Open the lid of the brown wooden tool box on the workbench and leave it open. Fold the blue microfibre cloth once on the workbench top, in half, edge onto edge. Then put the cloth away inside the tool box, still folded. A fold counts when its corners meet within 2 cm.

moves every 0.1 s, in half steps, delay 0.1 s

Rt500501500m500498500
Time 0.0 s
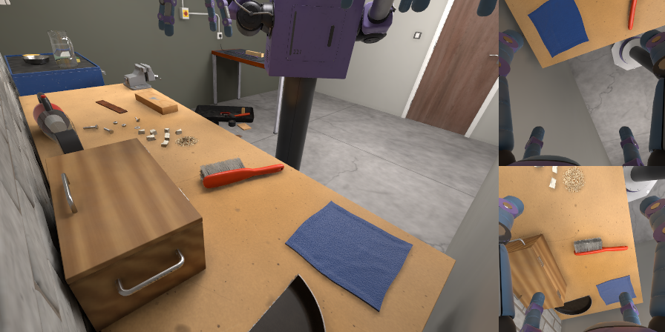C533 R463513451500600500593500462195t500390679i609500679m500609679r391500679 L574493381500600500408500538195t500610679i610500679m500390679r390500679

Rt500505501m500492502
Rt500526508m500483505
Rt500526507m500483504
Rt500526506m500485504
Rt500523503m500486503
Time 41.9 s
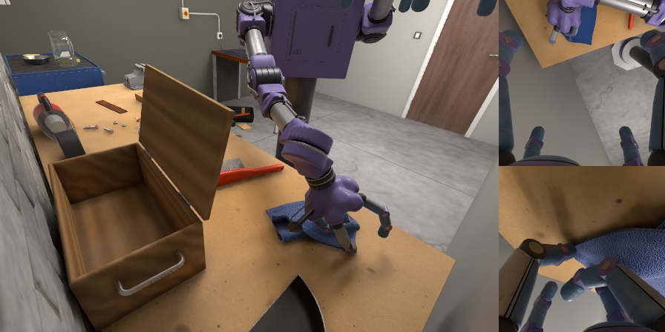C533 R569613351552585490518500598028t500478680i477500638m499525679r428500679 L574493381500600500408500538195t500610679i610500679m500390679r390500679

Rt500514497m500493500
Rt500513496m500493500
Rm501492499
Rm501491497
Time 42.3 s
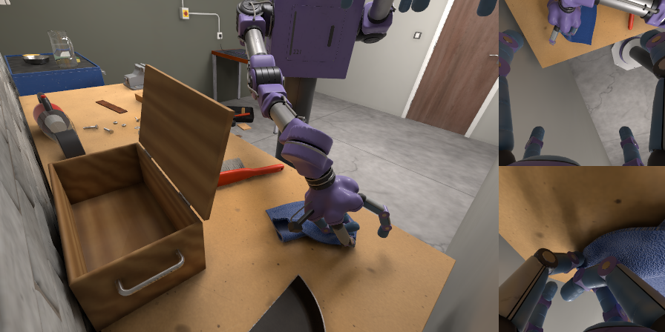C533 R569613351552585490518500598005t500493677i477500638m499518679r428500679 L574493381500600500408500538195t500610679i610500679m500390679r390500679

Rm501489496
Rm501489495
Rm501488495
Rm501488494
hold
R499496502
R501482507
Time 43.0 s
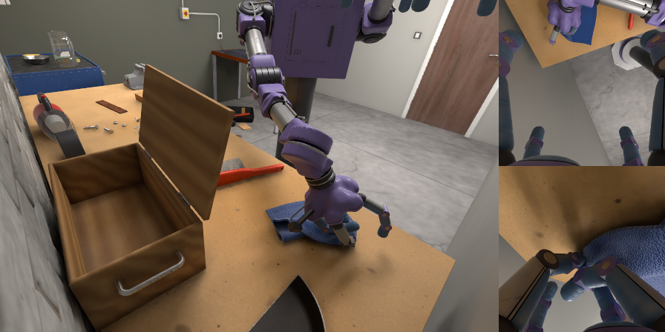C533 R569613352552585490518500598003t500492678i477500638m499515680r428500679 L574493381500600500408500538195t500610679i610500679m500390679r390500679

R502468519499498497500
R503456530500494496500
R503458544500494496500
R505466554500494496500
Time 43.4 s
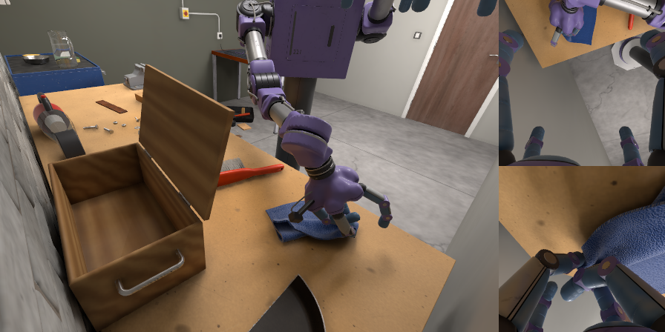C533 R569607355553584491517500599003t500492678i477500638m499515680r428500679 L574493381500600500408499538195t500610679i610500679m500390679r390500679

R506480561502494496500
R507490563502494496500
R507500563502494496500
R505510563502492496500
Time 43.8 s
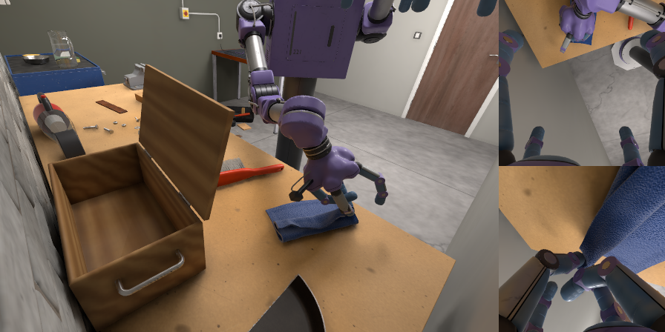C533 R570602367556583491514501599003t500492678i477500638m499515680r428500679 L574493381499600500408499538195t500610679i610500679m500390679r390500679

R505522560502492496500
R504534555503492495500
R506538543503494495500
R503538526502494496500
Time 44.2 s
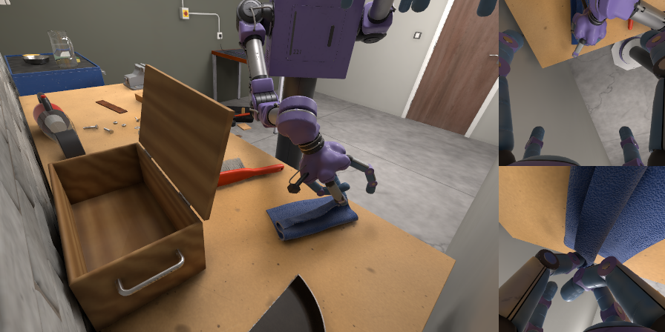C533 R571606380558581494510501600003t500492678i477500638m498515680r428500679 L574493381499600500408499538195t500610679i610500679m500390679r390500679

R502530514
R500514504501498498500
hold
hold
